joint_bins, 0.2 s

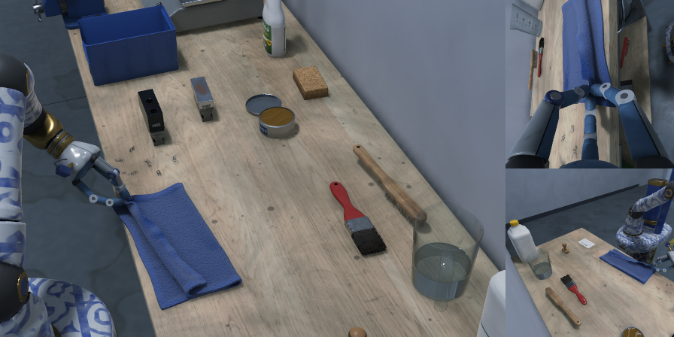R joints -71 46 11 96 -50 85 -28, 306 342 39, 59 -57 -56, -40 39 -83, 3, tips 0 -9 147, 9 5 146, -8 6 146. Torso joints 542. Camera 227 -908 1074, 22 75 -63, 95 -31 -4

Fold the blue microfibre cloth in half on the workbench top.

129 120 129 129 132 127 132 42 128 109 134 149 140 138 108 140 138 128
